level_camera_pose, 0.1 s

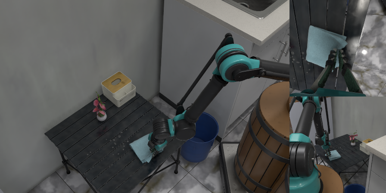R 45 1437 872, -11 99 14, 61 17 -77, 7. Camera 1897, 0 76 65, 100 0 0
R511859468489599514561517423007

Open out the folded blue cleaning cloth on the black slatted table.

R513859469488599513568517428006
